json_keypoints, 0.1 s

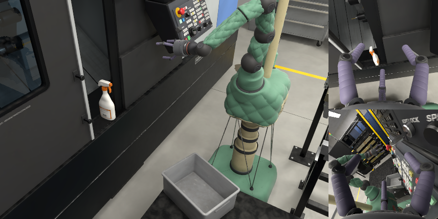R 484 -116 1096, 10 99 -7, 99 -11 -13, 102. L 434 467 937, 97 -5 -24, 2 -95 30, 91. Camera -350 1741 1649, 42 -69 -60, -85 -52 1
{"right": {"points": [471.2, -235.3, 1104.8, 423.5, -109.4, 1104.5, 543.6, -122.9, 1088.4]}, "left": {"points": [317.8, 473.8, 966.0, 435.4, 414.4, 954.3, 432.9, 520.4, 920.3]}}

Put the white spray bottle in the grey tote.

{"right": {"points": [471.3, -235.3, 1104.7, 423.5, -109.4, 1104.4, 543.7, -122.9, 1088.4]}, "left": {"points": [373.3, 498.0, 930.7, 494.9, 448.0, 916.2, 478.5, 546.6, 867.0]}}
